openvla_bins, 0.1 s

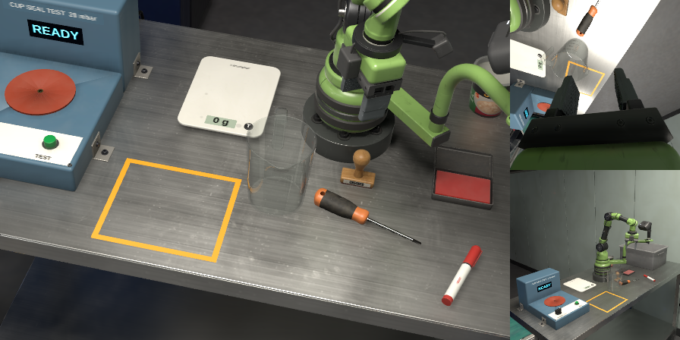R 160 -109 1263, -9 66 74, 34 72 -60, 54. Camera 1125, 5 -70 -71

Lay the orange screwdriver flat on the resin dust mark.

127 136 139 130 136 139 146
